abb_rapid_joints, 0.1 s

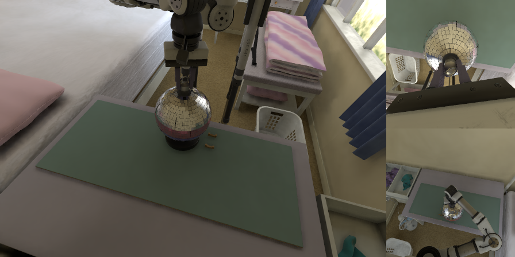R joints 66 100 -73 121 -72 99 34, 630 -23 271, 0 0 -100, 41 -91 0, 28. Torso joints 635. Base. Camera 1069 97 604, -64 -12 -76, -26 96 7
MoveAbsJ [65.6,100.2,-73.2,121.2,-72.3,98.8,34.3], vmax, fine, tool0;
g_MoveTo 28.3;
Set_torso [635.3];
Set_base [0.0,0.0,0.0];

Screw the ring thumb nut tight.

MoveAbsJ [65.8,100.4,-73.3,121.3,-72.2,98.6,35.6], vmax, fine, tool0;
g_MoveTo 0.5;
Set_base [0.0,-0.1,0.0];
